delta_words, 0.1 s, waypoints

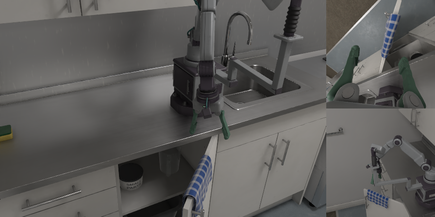R 155 547 783, 12 99 -6, -90 13 42, 100. Camera 1616, 0 51 86, 100 -1 0

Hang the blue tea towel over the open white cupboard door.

R left 1 up 5 tipaway 0
